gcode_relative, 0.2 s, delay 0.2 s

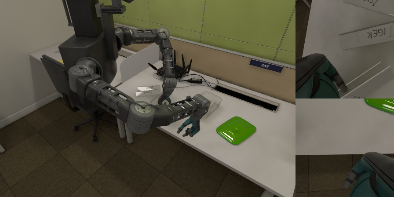R 502 -168 144, -67 -31 -67, 62 27 -74, 22, tips 15 21 125, 15 72 126, 6 44 74, -10 40 66. L 393 164 41, 42 -1 -91, 91 -3 42, 14, tips 15 -26 124, 15 -67 125, 7 -44 74, -10 -40 66. Base. Camera 468 -905 955, -16 77 -61, 98 17 -4

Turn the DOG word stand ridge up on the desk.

T1 G91 G1 X0.0 Y0.0 Z0.0 A0.0 B0.0 C0.0 S21.5
T2 G91 G1 X0.0 Y0.0 Z0.0 A0.0 B0.0 C0.0 S6.1
T2 M100 (thumb) 0.4 -5.8 -0.1
T2 M100 (index) 0.1 5.4 0.0
